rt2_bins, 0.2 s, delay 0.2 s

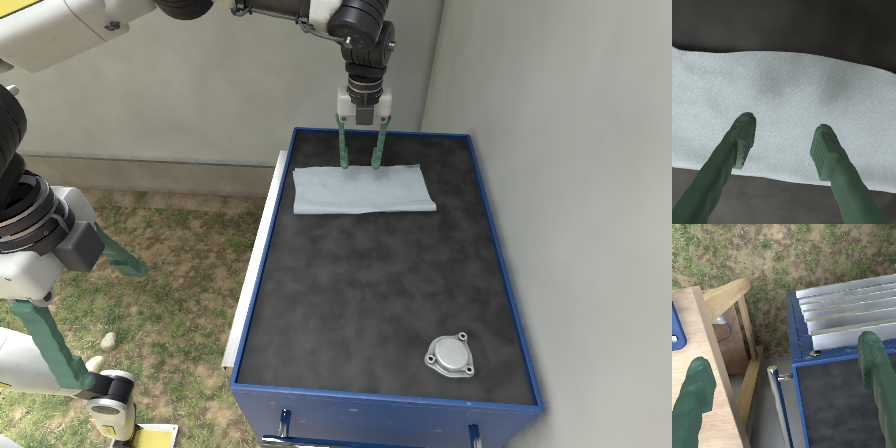R 433 -16 197, 0 0 -100, 0 100 0, 124. L 715 452 73, -1 0 -100, 100 6 -1, 50. Camera 711 -217 599, -5 67 -74, 100 7 0

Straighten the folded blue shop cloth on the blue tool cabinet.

0 128 128 128 128 128 128 0 128 125 114 128 128 129 153
